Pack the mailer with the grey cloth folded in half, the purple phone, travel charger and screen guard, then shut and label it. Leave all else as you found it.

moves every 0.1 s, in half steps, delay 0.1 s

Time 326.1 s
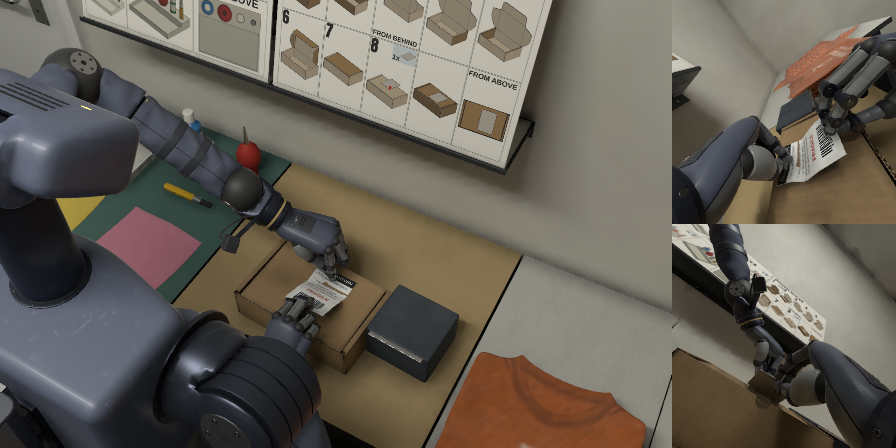C549 R485761427545532583516405528000t517542624i523555625m506555623r489543556l478542551e499749313 L496764448532594488412534533000t507454622i517453624m506457574r490459566l479461559e400679478

hold
hold
hold
hold
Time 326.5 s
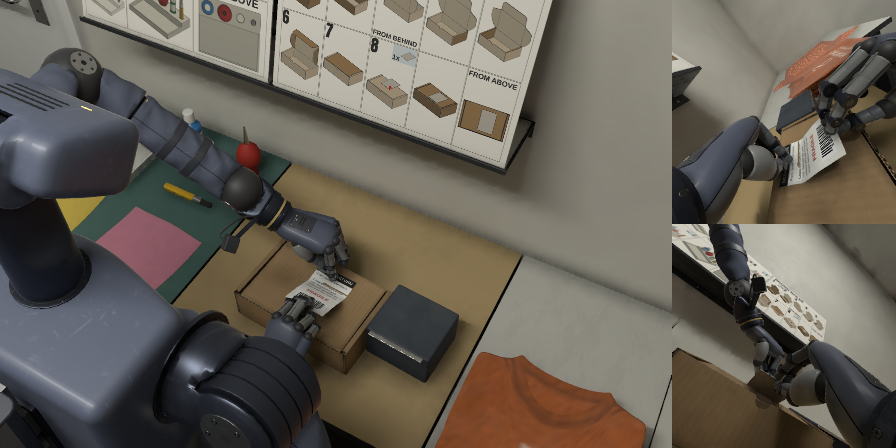C549 R485761427545532583516405528000t517543624i523555625m506555624r489543556l478542551e499749313 L496765448532594488412534533000t508453622i517453624m506457574r490459566l479461559e400678478

hold
hold
hold
hold
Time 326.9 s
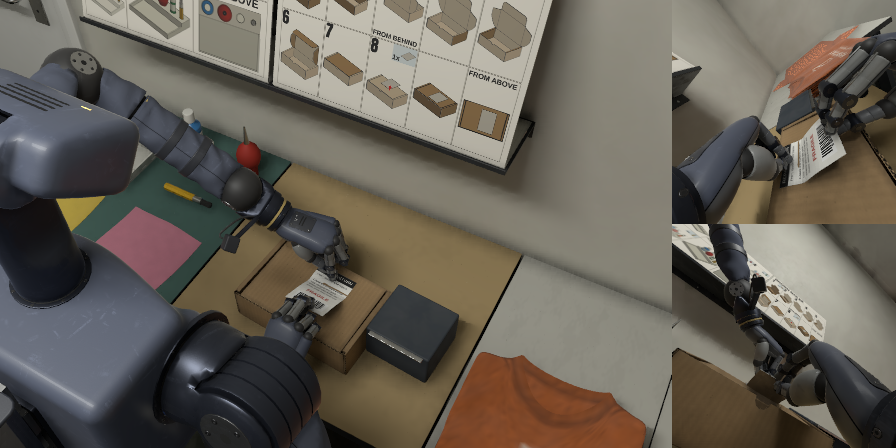C549 R485761427545532583516405528000t517542624i523555625m506555624r489543556l478542551e499749313 L496765448532594488412534533000t508453622i517453624m506457574r490459566l479461559e400678478

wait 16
Rt500506498m500498499
hold
hold
hold
hold
hold
hold
hold
hold
hold
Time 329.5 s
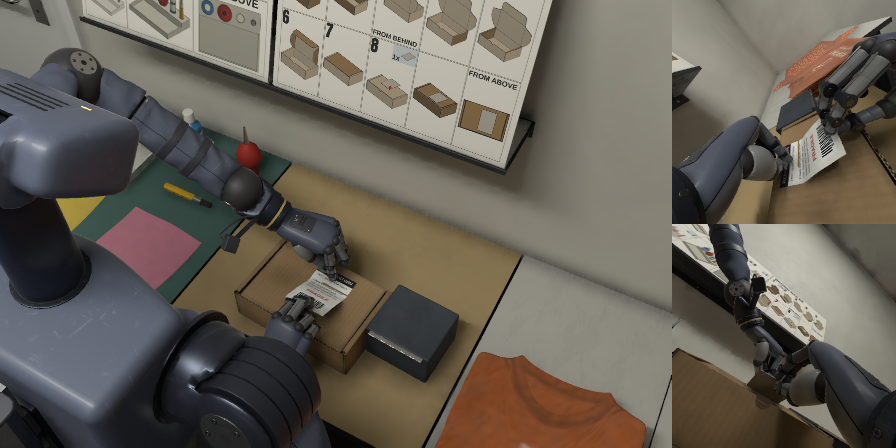C549 R484761427545532583516405528000t516543624i523555625m506555624r489543556l478542551e499749313 L496765448532594488412534533000t508453622i517453624m506457574r490459566l479461559e400678478

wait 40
Rt500504499i499497499m500499500
Rt500501500i500499500
Rt500499500i500501500m500501500
Rt500498500i500502500m500503500
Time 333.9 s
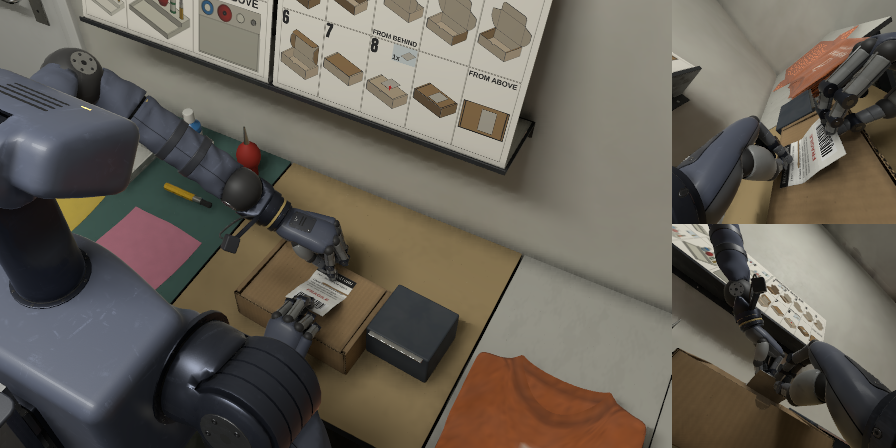C549 R484760427545532583516405528000t516542624i523555625m507555624r489543556l478542551e499749313 L496765448532594488412534533000t508453622i517453624m506457574r490459566l479461559e400678478

Rt500496500i500504500m500504500
Rt500496500
Ri500501500m500500499 L501510498
Rt500498500m500499500
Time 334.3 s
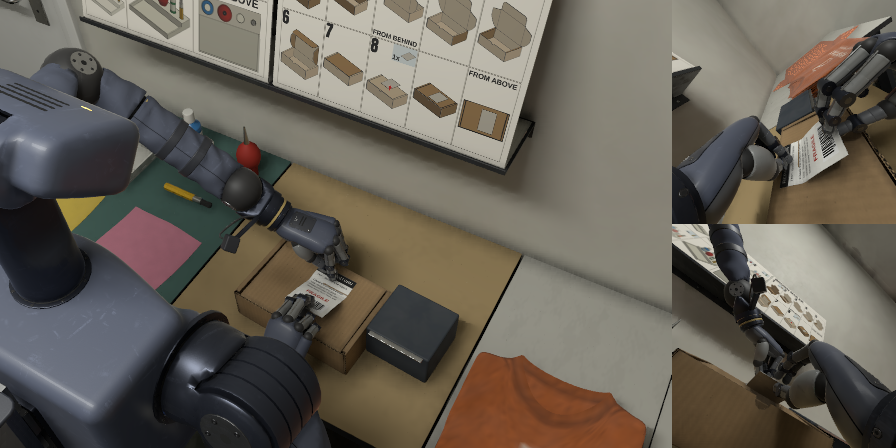C549 R484760427545532583516405528005t516539624i523558625m507558624r489543556l478542551e499749313 L496765448532594488412534533000t508453622i517453624m506457574r490459566l479461559e400679478

Rt500493500i500503500m500503501r500499501l500499501 L500508500
R502496501t499486499i500509500m500509501r500500503l500500503
R502492501t499485499m500509501r500499504l500499504
R502492501t498488499i500506501m500506501l501498506
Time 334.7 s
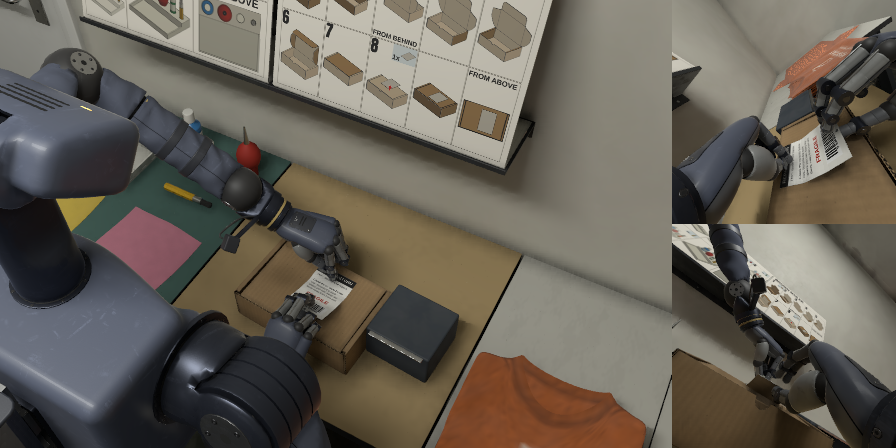C549 R484760427545532583516405528016t516531624i523562625m507562624r490543557l478541552e499749313 L496765448532594488412534533000t508453622i517453624m506457574r490459566l479461559e400679478

R500494500r501497504l501498504
Rm500501500r501498504l501500502
Rt498499500m500501500r500499505l501500502
Rt498501501r500500502
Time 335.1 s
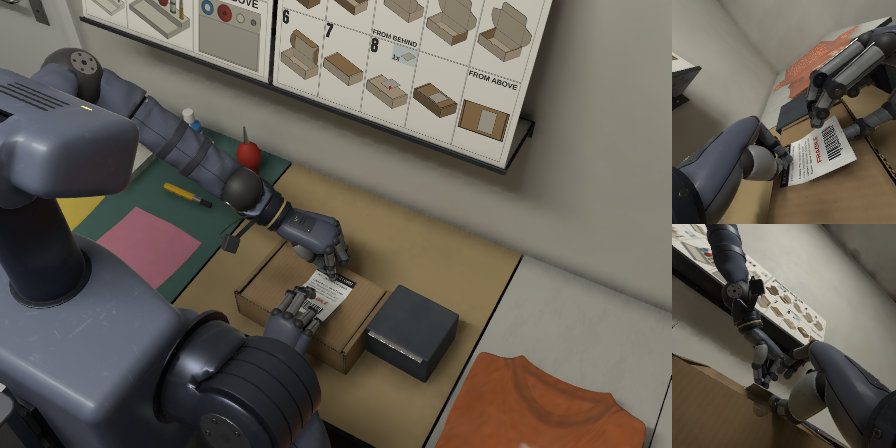C549 R485759428545532583516405528033t515520623i523568626m507568625r490540563l478540558e499749313 L496765448532594488412534533000t508453622i517453624m506457574r490459566l479461559e400679478

Rr500500502
Rt499502500
R503500499t499503500
Rt499503500
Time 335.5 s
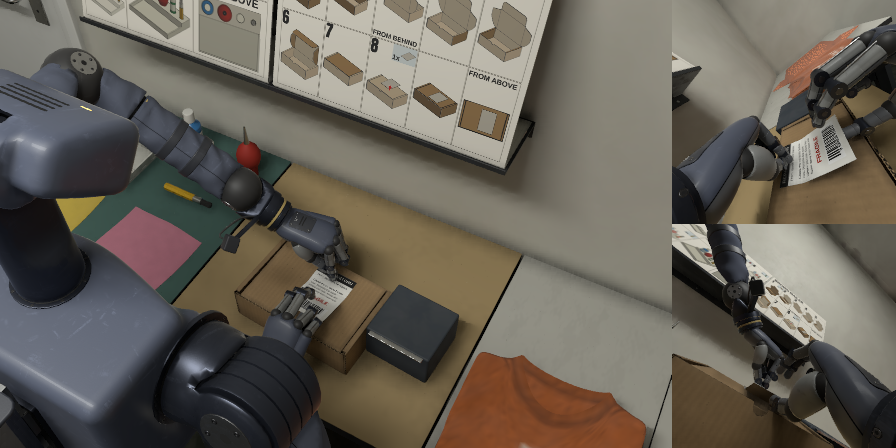C549 R484759428545532583516405528032t515521624i523568626m507568625r490540566l479540559e499749313 L496765448532594488412534533000t508453622i517453624m506457574r490459566l479461559e400679478

Rt499503500
R503500499t499503500
Rt500502500
R502502501
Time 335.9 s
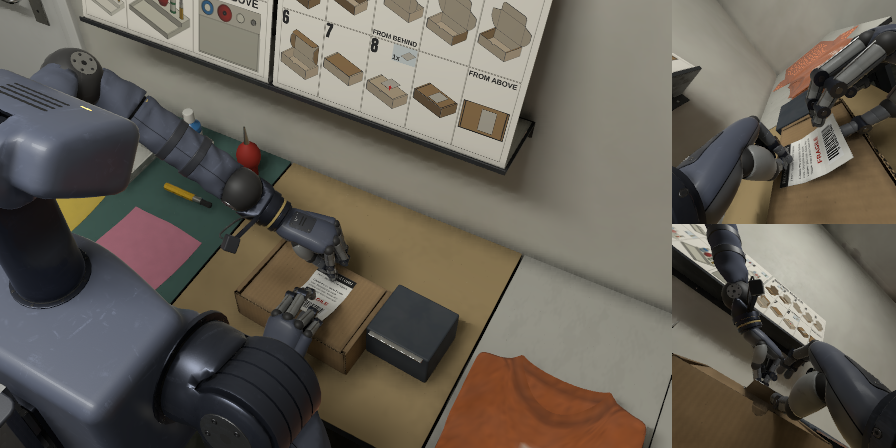C549 R485759427545532583516405528028t514525624i523568626m507568625r490540566l479540559e500749313 L496765448532594488412534533000t508453622i517453624m506457574r490459566l479461559e400679478

Rt501500500
R502500501
hold
hold
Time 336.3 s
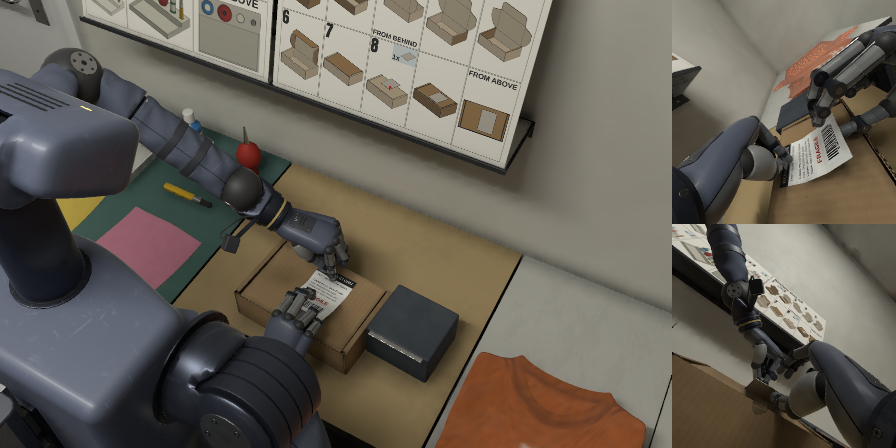C549 R485759427545532583516405528027t515526624i523568626m507568625r490540566l479540559e500749313 L496765448532594488412534533000t508453622i517453624m506457574r490459566l479461559e400679478

hold
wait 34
R498500496e504498500
R497500494e505496499
R496500491
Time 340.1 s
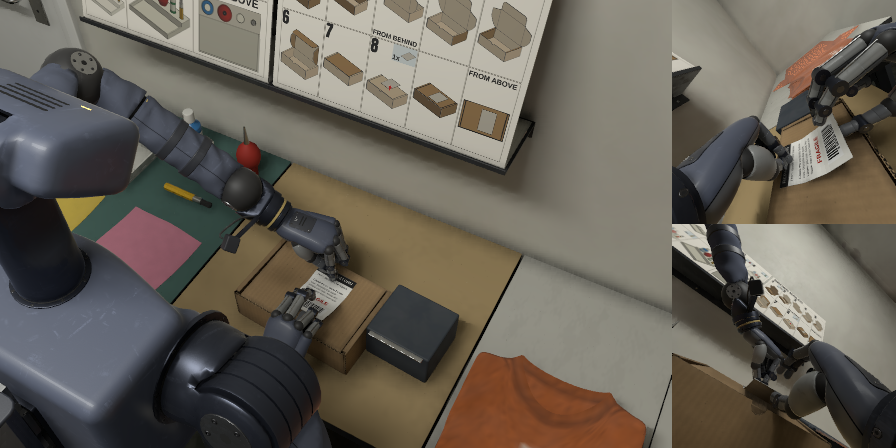C549 R484759427545532583516405528027t515526624i523568626m507568625r490540566l479540559e500748313 L496765448532594488412534533000t508453622i517452624m506457574r490459566l479461559e400678478

R496500491
R495500493
R497500494
R497498494
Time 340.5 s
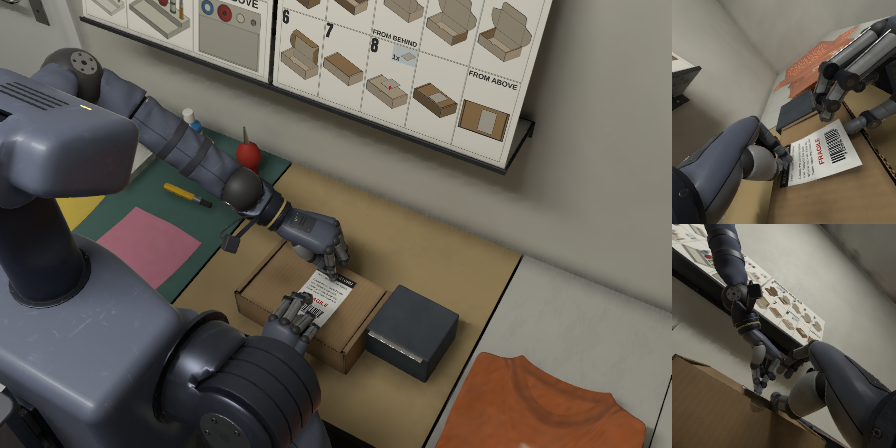C549 R483759425545532583516405528027t515526624i523568626m507568625r490540566l479540559e500748311 L496765448532594488412534533000t508453622i517452624m506457574r490459566l479461559e400678478

R498498492
R496500491
R495500493
R495500493 L498510499
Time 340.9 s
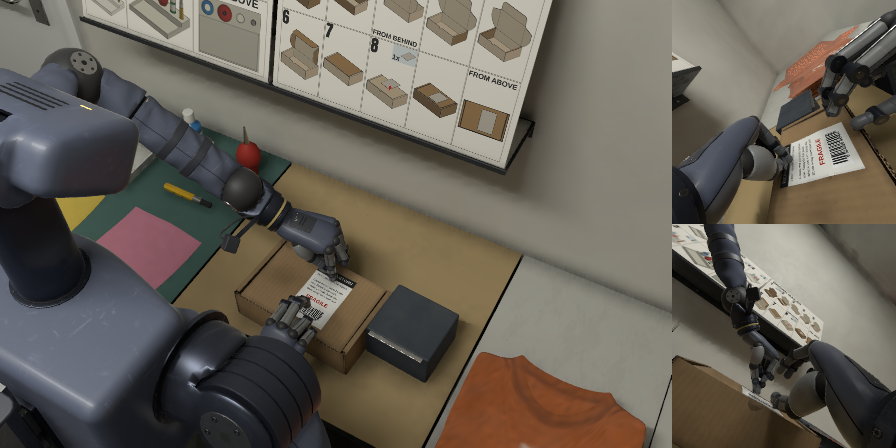C549 R482758423545532583516405528027t515526624i523568626m507568625r490540566l479540559e500747310 L496765448532594488412534533000t508453622i517452624m506457574r490459566l479461559e400678478

R497500494
L501508498
L501508498
hold
hold
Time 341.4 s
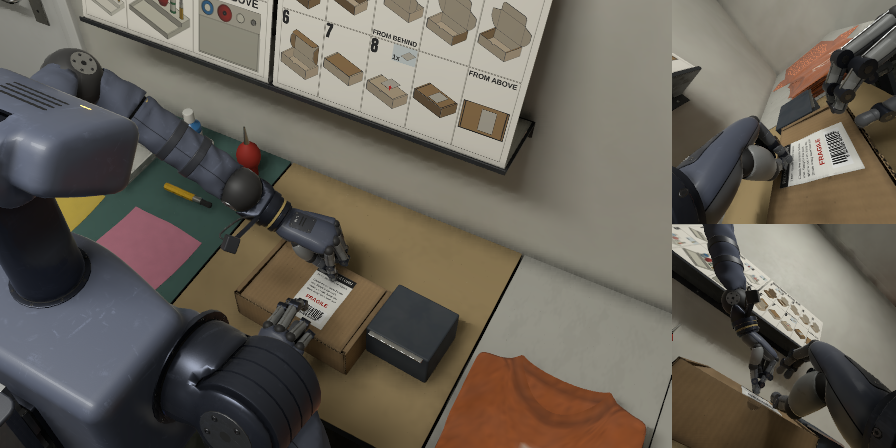C549 R482758422545532583516405528027t515526624i523568626m507568625r490540566l479540559e499747309 L496765448532594488412534533000t507453622i517452625m506457574r490459566l479461559e400679478

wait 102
R499492495 L501504498
R498484487t500496500i500504499m500504500 L499498497
R503476479t500495500i500505499m500505500 L495492493
R507472472i500504500m500503500 L492490486
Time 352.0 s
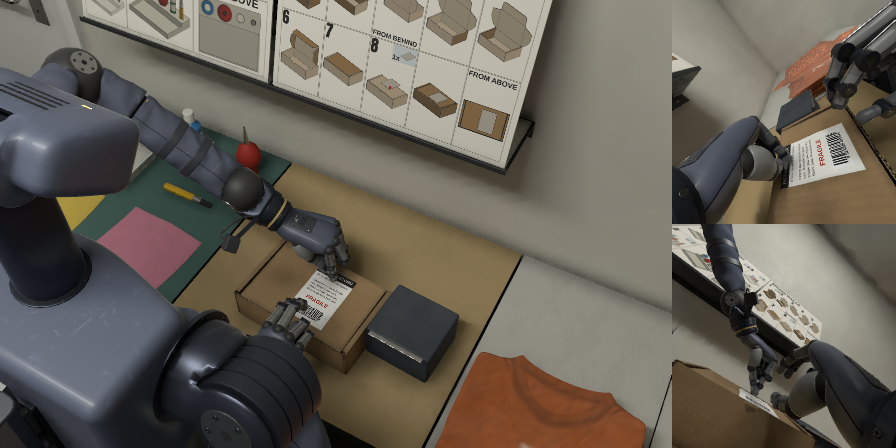C549 R481757421545533583516405528029t515525624i523569625m507569625r490540566l479540559e500746308 L496764447532594488412534533000t507454623i517452624m506457574r490459566l479461559e400678478

R511472469t500491500i500509500m500509500 L489492482
R515472470t500496500i500504500m500504500 L487496479
R518474469t500489500i500510500m500510500 L489500480
R519476467t500497500i500503500m500503500e530474476 L489502480
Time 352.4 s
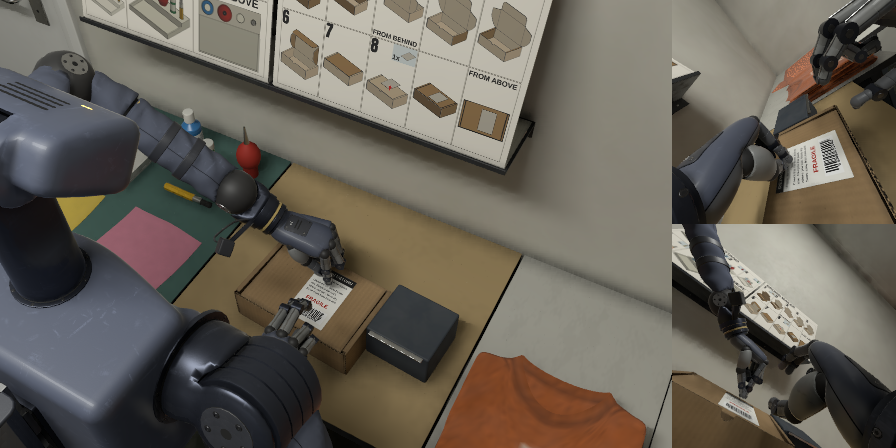C549 R484750414545533583516405529046t515517624i523577625m507578625r490540566l479540559e503742301 L494763444532594488412534533000t507455623i517453624m506457574r490459566l479461559e395681478

R521478468t500490500i500510500m500510500 L489500482
R521478468t500497500i500502500m500503500 L490502485
R521478468t500490500i500509500m500510500 L493506489
R519480467t500497500i500503500m500503500 L495506493
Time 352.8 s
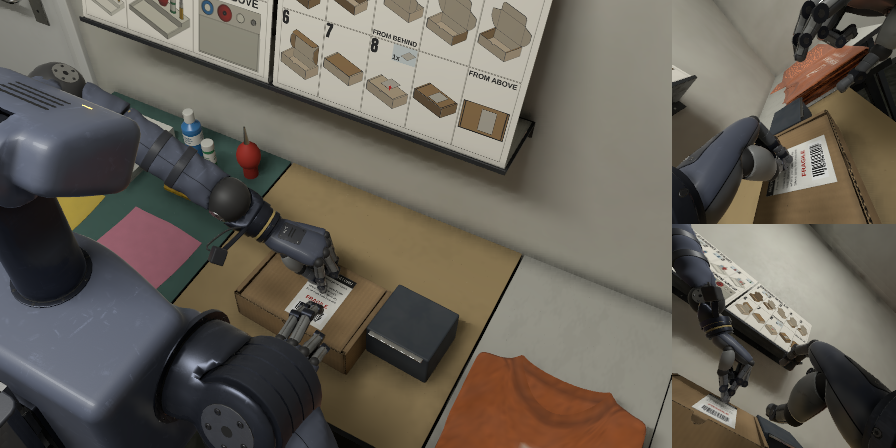C549 R488745407545533583516406529062t515508624i523586625m507586625r490540566l479540559e510736296 L491763440532594488412534533000t507455623i517453624m506457574r490459566l479461559e391686478

R516486472t500490500i500510500m500510500 L497506494
R513490482t500485499i500512500m500515500 L499506497
R505494491t500485499i500512500m500515500
hold
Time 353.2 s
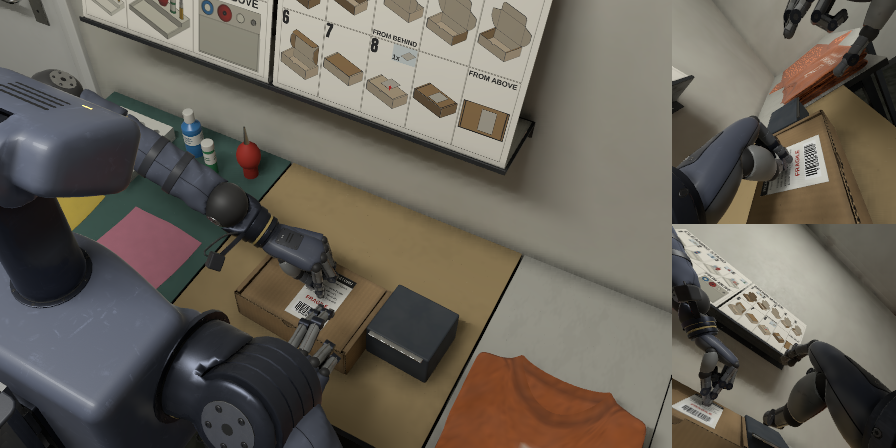C549 R492742401545533583516405529086t515496625i524597626m507598626r490540566l479540559e515730292 L491764439532594488412534533000t507455623i517453624m506457574r490459566l479461559e390689478

R500500500i500504499
hold
hold
hold
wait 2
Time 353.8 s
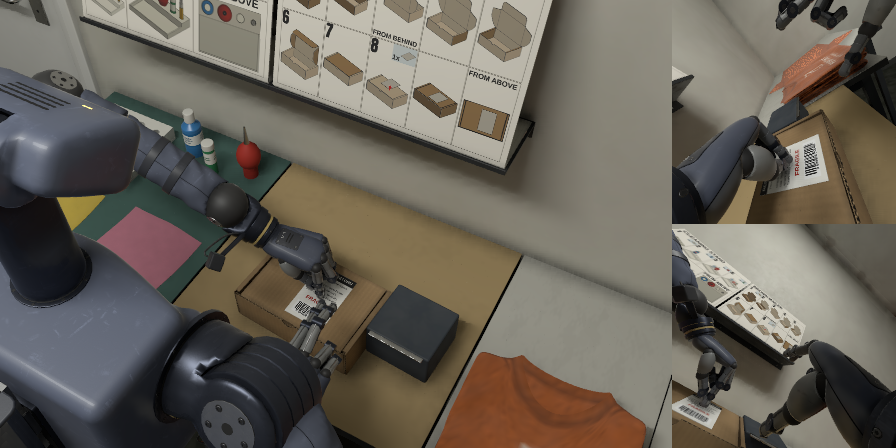C549 R492741401545532583516405528096t515488623i524605624m507606626r490540566l479540559e515730291 L491765439532594488412534533000t507455623i517453624m506457574r490459566l479461559e390689478

hold
L500504500
L500508500
L498510499
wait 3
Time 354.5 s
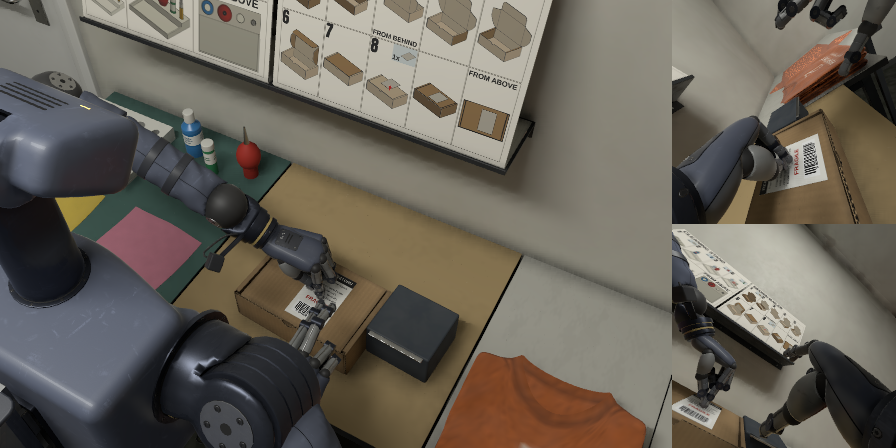C549 R492741400545532583516405528096t515488623i524605624m507606626r490540566l479540559e515730291 L491765439532594488412534533000t507454623i517452624m506457574r490459566l479461559e389689478

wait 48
L500496500
L498492496
L492488486
L482488476
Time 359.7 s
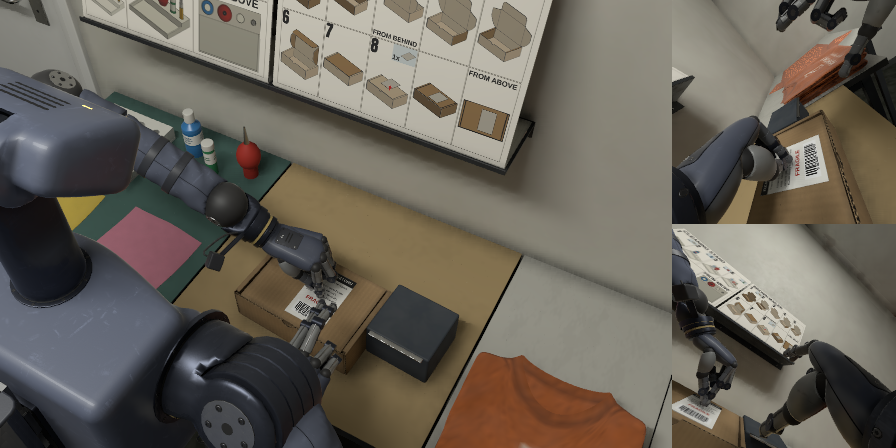C549 R492741401545532583516405528096t515488623i524605624m507606626r490540566l479540559e515730291 L490764438532594488412534533000t507455623i517453624m506457574r490459566l479461559e389689478

L478494471
L480502470
L487510479
L493514489
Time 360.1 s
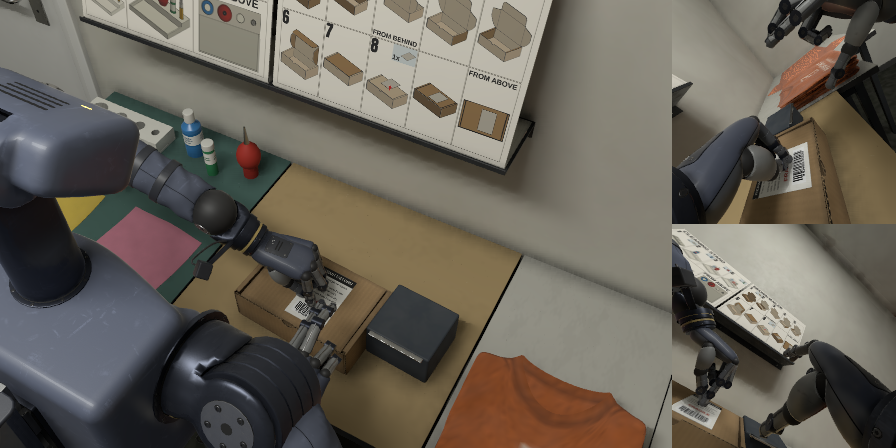C549 R492741401545532583516405528096t515488623i524605624m507606626r490540566l479540559e515730291 L486763432532594488412534533000t507455623i517453624m506457574r490459566l479461559e383695477

L497508494
hold
hold
hold
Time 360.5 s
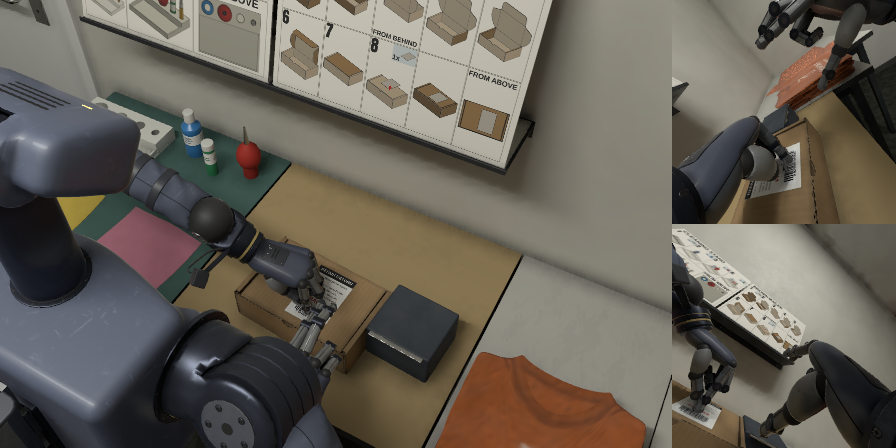C549 R492741401545532583516405528096t515488623i524605624m507606626r490540566l479540559e515730291 L485764431532594488412534533000t507455623i517453624m506457574r490459566l479461559e382698476

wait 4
L500502500
L500506500
L500508500
L498508499
L500510500
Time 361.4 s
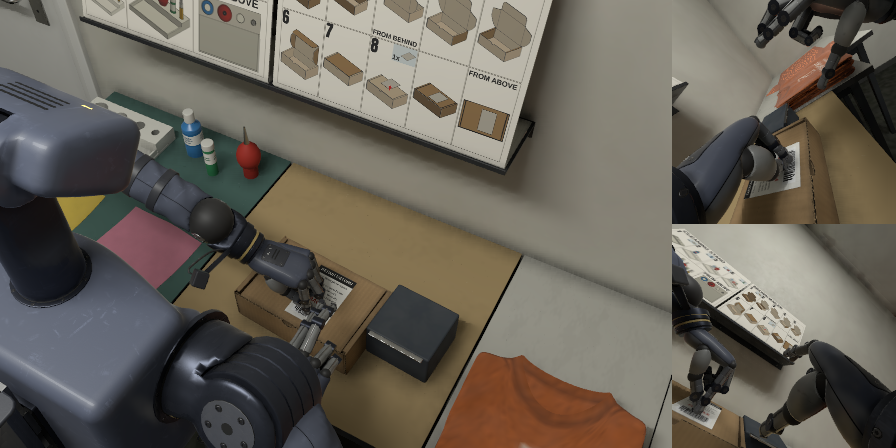C549 R492741401545532583516405528096t515488623i524605624m507606626r490540566l479540559e515730291 L485765431532594488412534533000t508455623i517453624m506457574r490459566l479461559e382698476

L500508500
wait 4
L501510498
hold
L500508500
